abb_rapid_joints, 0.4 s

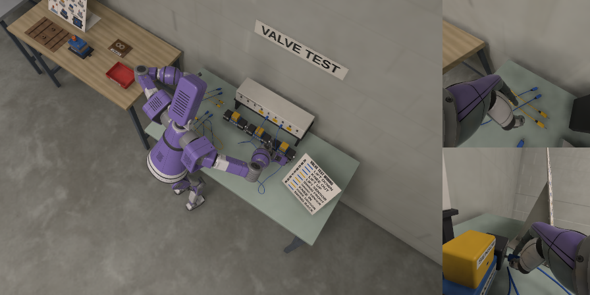R joints 89 56 -110 86 -162 70 -29, 557 -445 66, 48 -12 -87, 21 -95 24, 1, tips 15 35 124, 16 58 125, 7 45 62, -10 43 56. L joints 40 82 -35 130 54 -69 130, 419 298 183, 30 -54 -79, -38 -82 42, 13, tips 15 -27 124, 15 -67 125, 7 -43 74, -10 -40 66. Torso joints 495. Base. Camera -363 -818 2198, 27 31 -91, 78 -62 2
T_ROB_R: MoveAbsJ [89.1,56.0,-110.5,85.9,-162.5,69.6,-29.0], vmax, fine, tool0;
T_ROB_R: g_MoveTo 1.2;
T_ROB_R: Set_thumb [15.0,35.4,123.9];
T_ROB_R: Set_index [16.0,58.2,125.1];
T_ROB_R: Set_middle [6.6,45.0,62.3];
T_ROB_R: Set_ring [-9.9,43.0,55.9];
T_ROB_L: MoveAbsJ [40.1,82.5,-35.2,129.9,53.6,-68.6,130.2], vmax, fine, tool0;
T_ROB_L: g_MoveTo 13.5;
T_ROB_L: Set_thumb [15.2,-26.7,124.1];
T_ROB_L: Set_index [14.8,-67.0,125.3];
T_ROB_L: Set_middle [6.5,-43.2,74.0];
T_ROB_L: Set_ring [-9.8,-40.1,66.1];
Set_torso [495.2];
Set_base [0.0,0.0,0.0];

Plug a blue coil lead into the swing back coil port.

T_ROB_R: MoveAbsJ [89.0,55.0,-110.2,84.7,-162.1,69.2,-29.4], vmax, fine, tool0;
T_ROB_R: g_MoveTo 0.0;
T_ROB_R: Set_thumb [18.9,57.1,115.2];
T_ROB_R: Set_index [20.0,36.5,115.3];
T_ROB_R: Set_middle [6.5,45.0,62.2];
T_ROB_R: Set_ring [-9.9,43.1,55.9];
T_ROB_L: MoveAbsJ [40.2,82.3,-35.2,129.7,53.7,-68.7,130.0], vmax, fine, tool0;
T_ROB_L: Set_thumb [15.3,-27.0,124.2];
T_ROB_L: Set_index [15.1,-67.3,125.2];
T_ROB_L: Set_middle [6.4,-43.8,73.8];
T_ROB_L: Set_ring [-9.8,-40.1,66.2];
Set_base [0.1,0.1,0.0];
